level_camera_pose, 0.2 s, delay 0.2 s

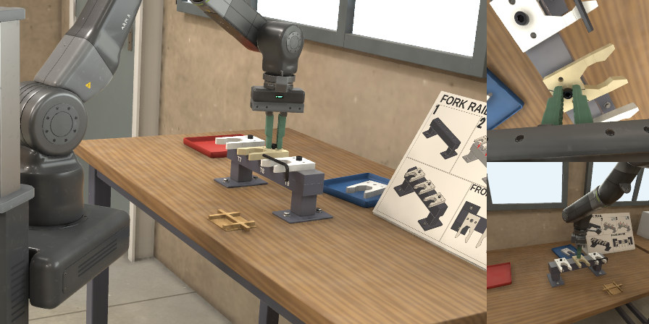R 93 402 1726, 0 100 0, -99 0 -11, 12. Base. Camera 529, 2 25 97, 100 -6 0
R523600682500600500401500489012 B500500500

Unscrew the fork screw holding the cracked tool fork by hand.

R523600682500600500442500418000
